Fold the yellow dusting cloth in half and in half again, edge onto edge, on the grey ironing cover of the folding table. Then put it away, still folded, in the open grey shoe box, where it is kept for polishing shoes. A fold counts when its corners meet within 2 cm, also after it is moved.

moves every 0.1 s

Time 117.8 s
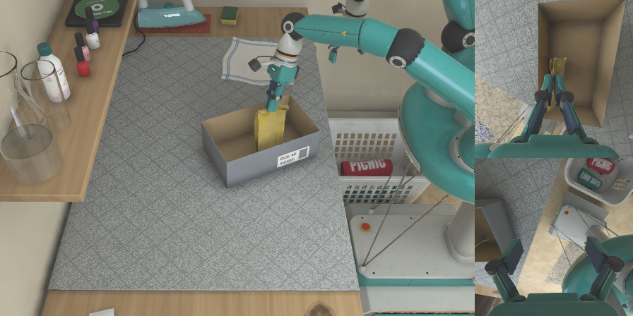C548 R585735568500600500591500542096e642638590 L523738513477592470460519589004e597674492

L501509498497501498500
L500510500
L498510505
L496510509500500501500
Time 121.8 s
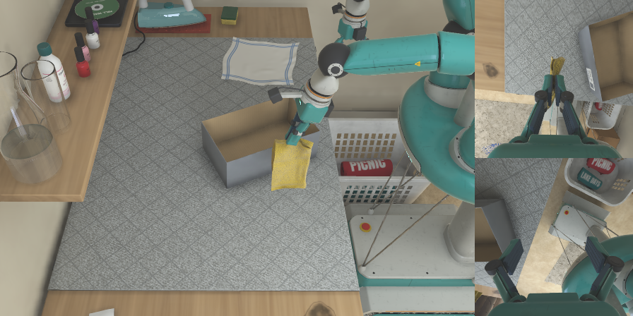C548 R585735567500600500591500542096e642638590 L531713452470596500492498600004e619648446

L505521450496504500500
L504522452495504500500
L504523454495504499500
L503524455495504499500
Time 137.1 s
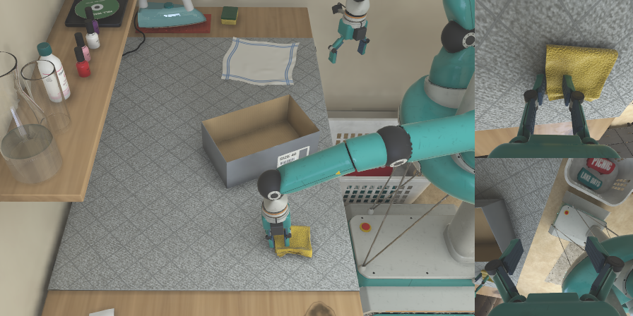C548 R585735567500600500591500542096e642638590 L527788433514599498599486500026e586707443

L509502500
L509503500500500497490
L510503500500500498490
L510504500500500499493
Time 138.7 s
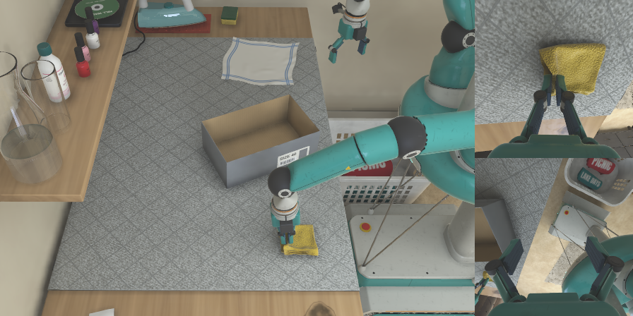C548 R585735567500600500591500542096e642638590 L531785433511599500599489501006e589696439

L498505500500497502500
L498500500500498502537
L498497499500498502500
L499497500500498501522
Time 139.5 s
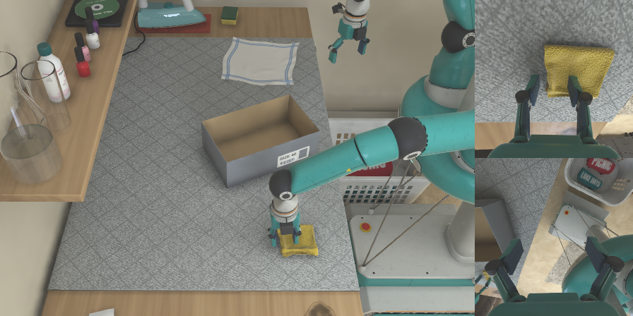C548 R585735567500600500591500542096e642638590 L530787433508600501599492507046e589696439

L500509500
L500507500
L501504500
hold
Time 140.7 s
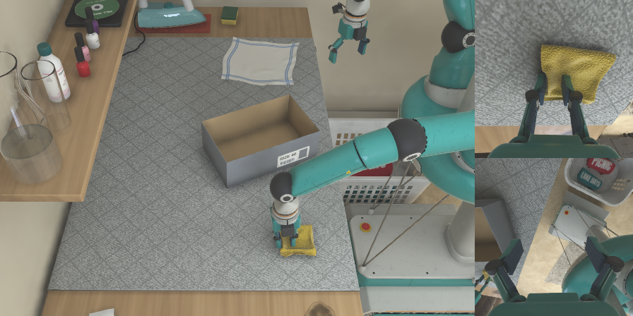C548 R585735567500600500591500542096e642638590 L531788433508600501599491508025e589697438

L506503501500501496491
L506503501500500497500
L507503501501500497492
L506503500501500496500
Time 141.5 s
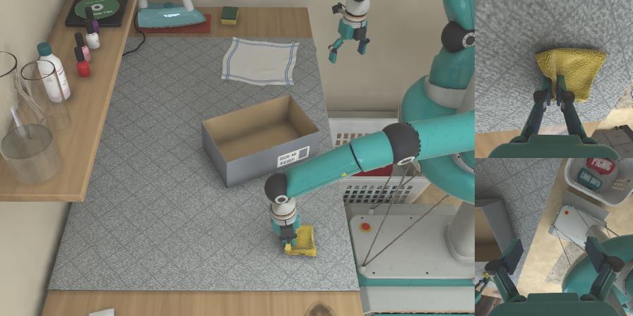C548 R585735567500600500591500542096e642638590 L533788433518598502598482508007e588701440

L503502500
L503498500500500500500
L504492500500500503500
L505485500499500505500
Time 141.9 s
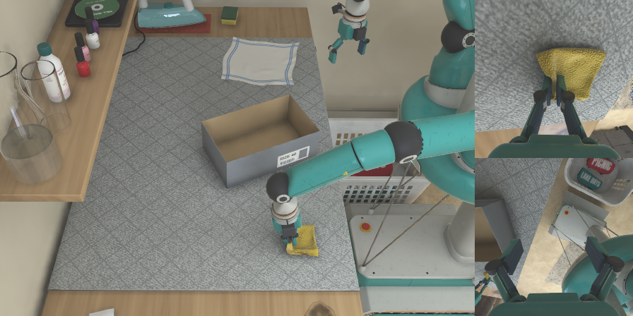C548 R585735567500600500591500542096e642638590 L534787433517599502598483508007e588699439

L506481501499500506500
L504486501
hold
hold
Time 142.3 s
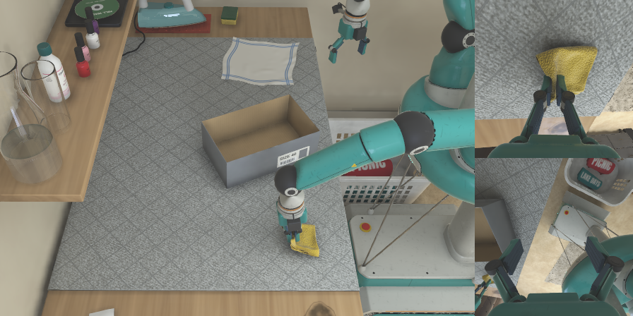C548 R585735567500600500591500542096e642638590 L535783433512599501599488508007e591690437

L501499500
hold
hold
hold
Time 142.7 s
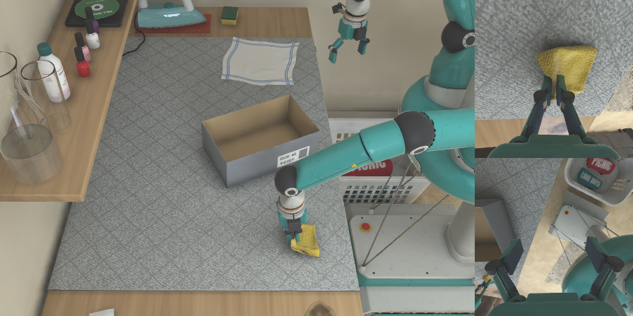C548 R585735567500600500591500542096e642638590 L535783433512599501599487508007e591690437

L502493500500500502500
L505486501500500504500
L507479501500498505500
L507476502500496504500
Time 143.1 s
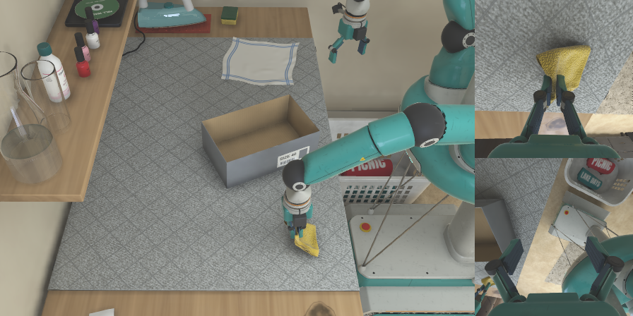C548 R585735567500600500591500542096e642638590 L537777433507600501599493510007e595683436

L506471503500492504500
L506467504500488504500
L506463507500485504500
L505462510500483504500
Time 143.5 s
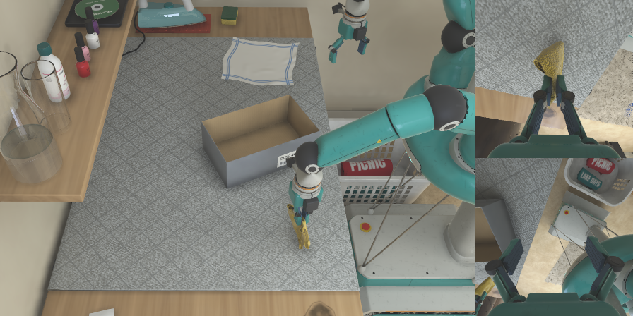C548 R585735567500600500591500542096e642638590 L540763435501600502596499528006e601671436

L501461516501482502500
L498461521502481500500
L496463527502482499500
L494467532502482500500
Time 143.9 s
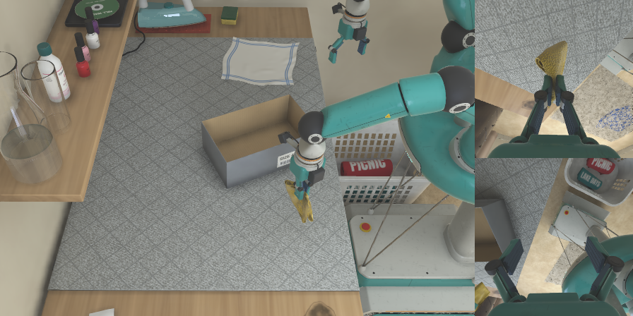C548 R585735567500600500591500542096e642638590 L539747445499600504585499552005e606663440

L492472538502482500500
L491477541503482500500
L489482544503481501490
L488485546502481501500
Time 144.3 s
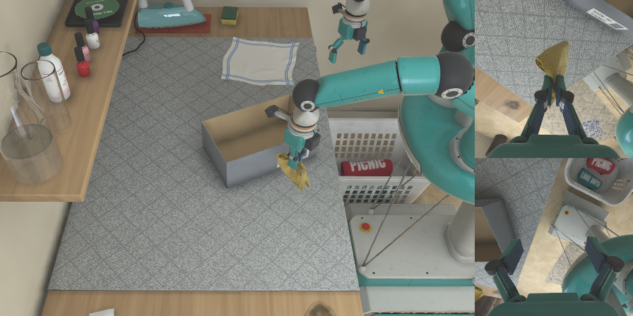C548 R585735567500600500591500542096e642638590 L535739461497600506570498571005e605660448

L487488547502482501500
L487492547503482501500
L486496547503481502500
L485497547502481502500
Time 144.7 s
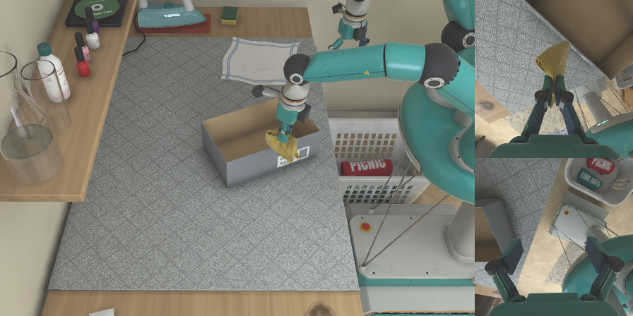C548 R585735567500600500591500542096e642638590 L529736483493599508546496589004e601662459

L485498547502482502500
L485498546502482503500
L486499545502481503500
L486499544502481503500
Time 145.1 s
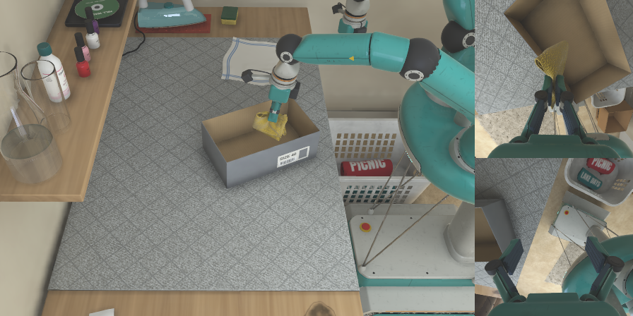C548 R585735567500600500591500542096e642638590 L523736501489599508524495597004e597667471

L487502542502482503500
L488505540502482503500
L490509536503481503500
L490511533503481503500
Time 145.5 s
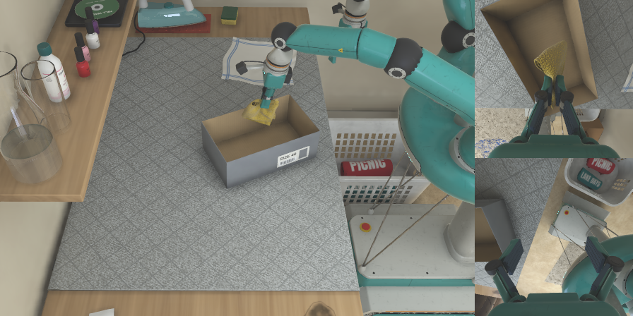C548 R585735567500600500591500542096e642638590 L518739520482598507494492599004e594676484

L491514527503481503500
L493517522502482503500
L494518517502483504500
L496518512502485504500
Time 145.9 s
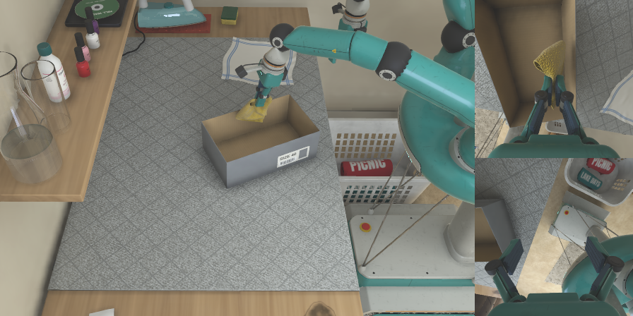C548 R585735567500600500591500542096e642638590 L515747528476597504469488594004e592684492

L497517509502488503500
L498515507501492502500
L499508504501496501500
hold
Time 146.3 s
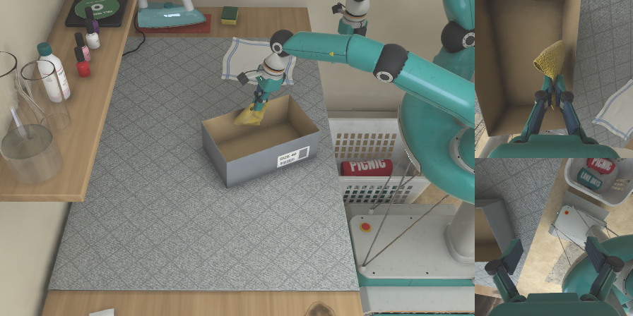C548 R585735567500600500591500542096e642638590 L514752531474596503460486591004e592687494

hold
hold
L500499500
hold
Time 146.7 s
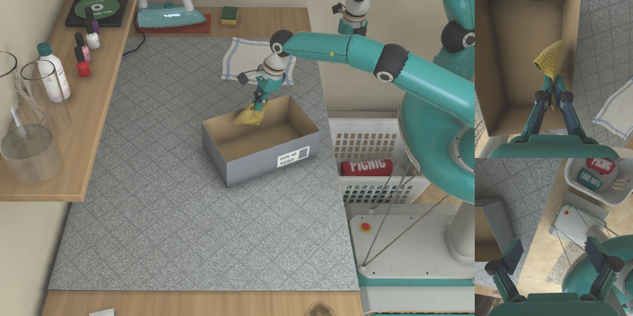C548 R585735567500600500591500542096e642638590 L514752531474596504460486591004e592686494

hold
hold
hold
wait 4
L500510500
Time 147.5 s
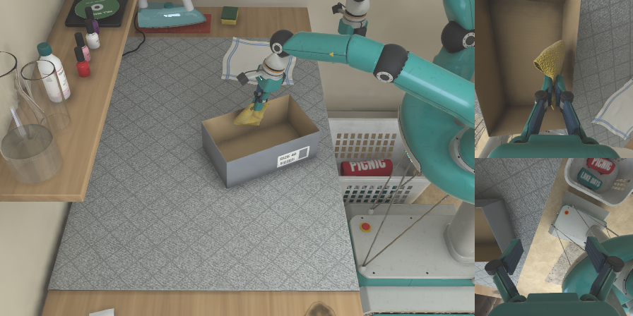C548 R585735567500600500591500542096e642638590 L514752531474596504460486591004e592687494

L500522500
L500529499500500499500
L501527498501500498500
L502523495501500497500
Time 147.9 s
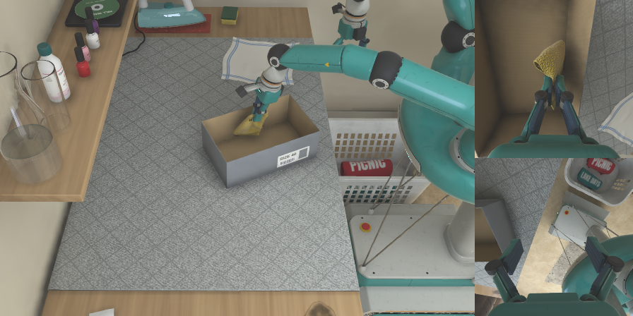C548 R585735567500600500591500542096e642638590 L514764530476597504460486591004e590692494

L504520492500500497500
L504517490500500497500
L506516489501500497500
L506515489502500497500
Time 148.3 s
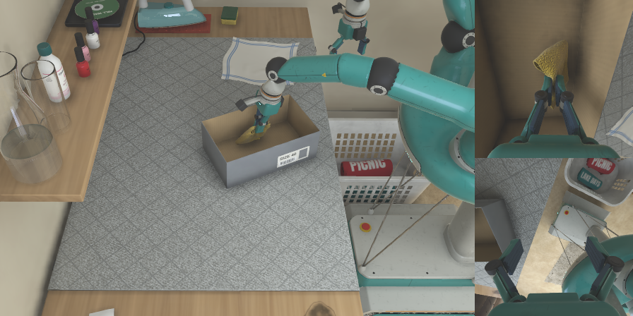C548 R585735567500600500591500542096e642638590 L516772526480598505460487591004e588694492

L505514489503500497500
L504514490505501498500
L504514491506501499500
L504513492506501500500
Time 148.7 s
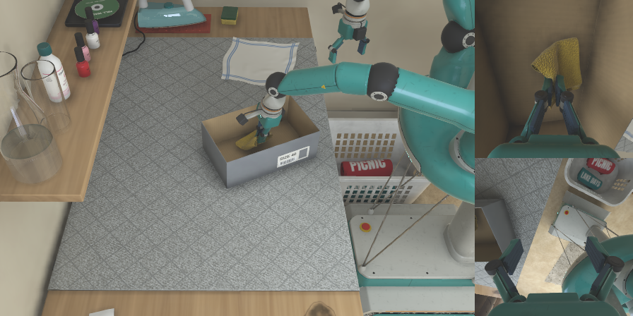C548 R585735567500600500591500542096e642638590 L517779522483598512460482590004e587694486

L503512494505500500500
L502511495504500500500
L502509497503500500500
hold
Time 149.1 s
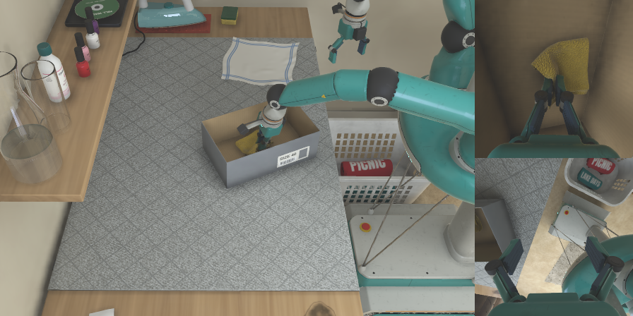C548 R585735567500600500591500542096e642638590 L518784520483597517461478589004e586695482

L501500500
hold
hold
L500499500500500500518
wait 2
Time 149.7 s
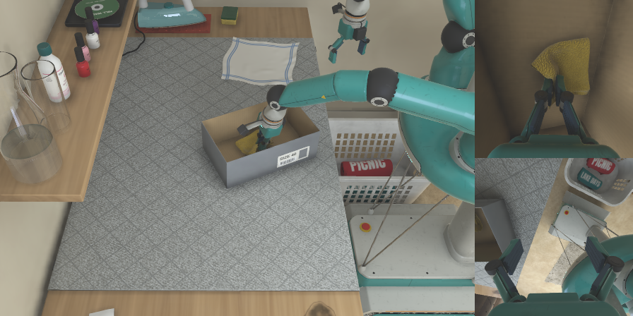C548 R585735567500600500591500542096e642638590 L518784520483597517461478589006e586695482

hold
hold
hold
L501496499500500500514
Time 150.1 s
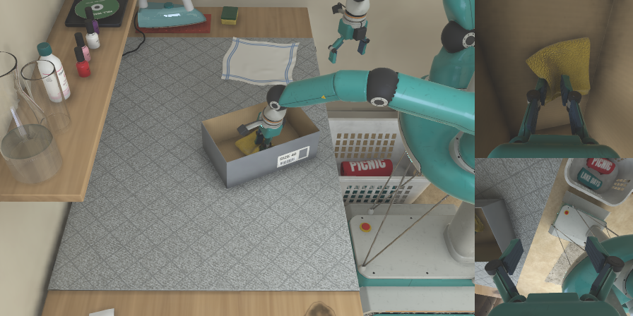C548 R585735567500600500591500542096e642638590 L518784520483597517461477589022e586695482

L503493496499500499500
L504488494498500499519
L503484495496500499500
L502479498495500499508
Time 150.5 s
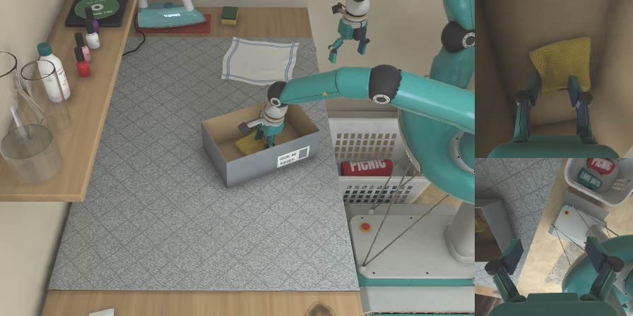C548 R585735567500600500591500542096e642638590 L519781518484598515460480589046e587692482

L501476500495500500500
L501474501495499500500
L502476502494499500500
L502482502495500500500
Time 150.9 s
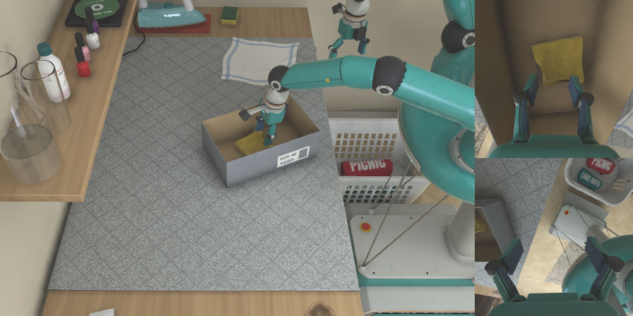C548 R585735567500600500591500542096e642638590 L519772518485599508460487590050e589687484

L501490501
hold
hold
hold
hold
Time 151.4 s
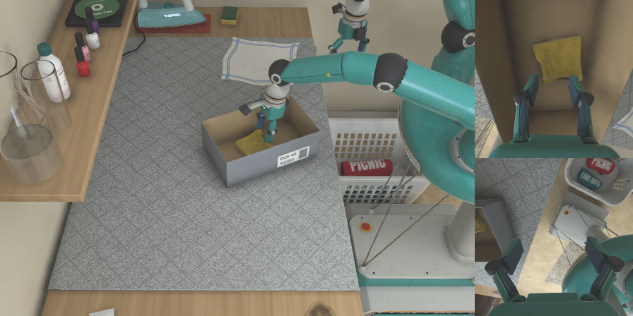C548 R585735567500600500591500542096e642638590 L519768519485599505460490591050e589687485

L501487500
L502474498499501500500
L504464496499502499500
L506461493499503499540
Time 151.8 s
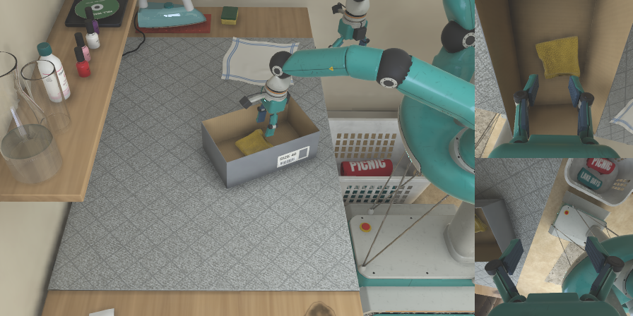C548 R585735567500600500591500542096e642638590 L520760518485599504461491592050e591682484

L508465487499504498540
L511470480498506497540
L517473472498507496538
L522472468498508496500
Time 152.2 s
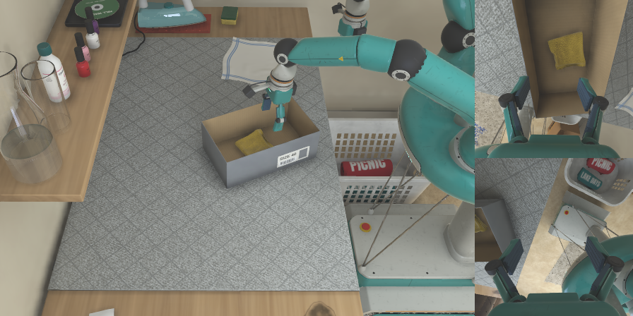C548 R585735567500600500591500542096e642638590 L525746510489599503468494595083e595672478

L525476466498509496500
L527480466498509496500
L526485469498508497500
L523489473498508497500
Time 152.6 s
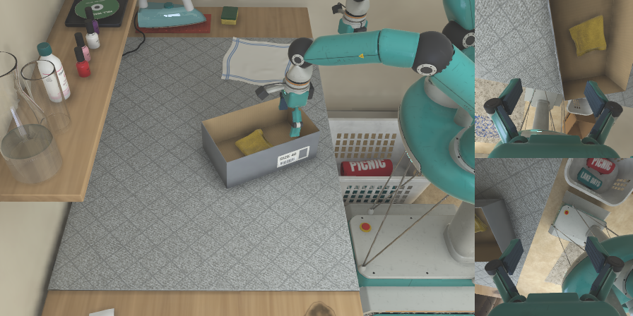C548 R585735567500600500591500542096e642638590 L534739497493600501479497598096e602660467

L520493477498507497500
L516495482499505498500
L510496489
hold
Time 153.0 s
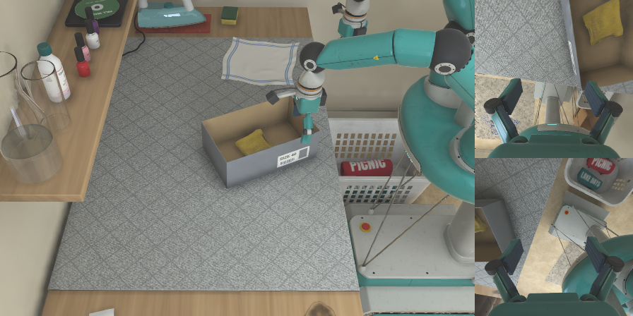C548 R585735567500600500591500542096e642638590 L541736488496600500488499599096e607655462

L501499500
hold
hold
hold
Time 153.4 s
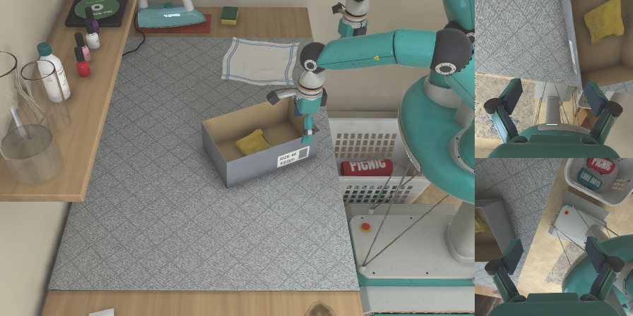C548 R585735567500600500591500542096e642638590 L542736488496600500488499599096e607655462

hold
hold
hold
hold
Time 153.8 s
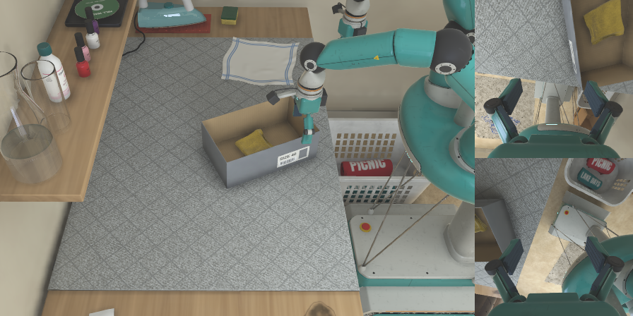C548 R585735567500600500591500542096e642638590 L542736488496600500488499599096e607655462

hold
hold
hold
hold
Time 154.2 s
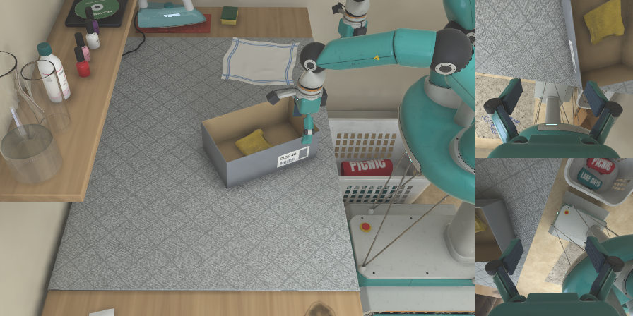C548 R585735567500600500591500542096e642638590 L542736488496600500488499599096e607655462

done
